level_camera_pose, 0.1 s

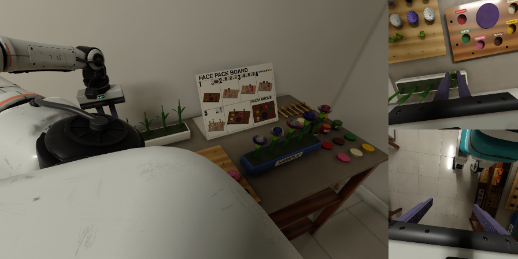R 305 230 -149, 0 100 0, -36 0 93, 128. L -290 435 527, 0 100 -1, -93 0 -37, 21. Base. Head 69 39. Camera 603, 0 63 78, 100 0 0
R576558213500600500464500593128 L428609382500600499407500463021 B500500500 E500500

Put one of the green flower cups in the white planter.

L421602390500600500407500463000
